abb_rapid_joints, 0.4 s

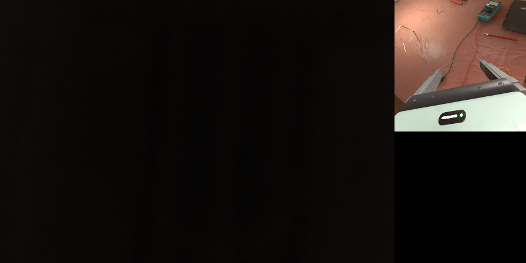R joints -58 10 -30 31 -56 -34 -34, 360 568 874, 25 58 -78, 91 -40 0, 110. Torso joints 236. Base. Camera 12 29 2251, 5 3 -100, 53 -85 0
MoveAbsJ [-58.2,10.1,-30.3,30.8,-56.1,-33.6,-34.4], vmax, fine, tool0;
g_MoveTo 110.0;
Set_torso [236.3];
Set_base [0.0,0.0,0.0];

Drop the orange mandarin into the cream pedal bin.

MoveAbsJ [-58.2,10.1,-30.3,30.9,-56.1,-33.6,-34.6], vmax, fine, tool0;
Set_base [-35.6,105.7,7.3];
